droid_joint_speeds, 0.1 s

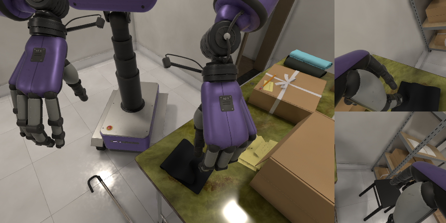R joints 101 15 -99 103 -123 82 -86, 751 36 914, 0 0 -100, 100 0 0, 168, tips 26 -19 216, 37 182 218, 7 183 219, -22 184 213, -49 181 180. L joints -47 138 24 107 59 -36 95, 825 473 853, 1 -5 -100, -97 -24 0, 4, tips 37 -61 218, 37 -106 219, 10 -76 130, -17 -71 117, -37 -68 105. Torso joints 399. Camera 1140 381 1355, -71 -5 -71, -9 100 1

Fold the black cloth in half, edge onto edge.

[-0.01, -0.01, -0.01, -0.01, 0.00, 0.00, 0.00, 0.00, 0.000, 0.000, 0.000, 0.000, 0.000, 0.000, 0.000, 0.000, 0.000, 0.000, 0.000, 0.000, 0.000, 0.000, 0.000, -0.27, 0.00, 0.44, 0.07, 0.00, -0.84, 0.54, 0.97, 0.000, 0.000, 0.000, 0.000, 0.000, 0.000, 0.000, 0.000, 0.000, 0.000, 0.000, 0.000, 0.000, 0.000, 0.000, 0.005]
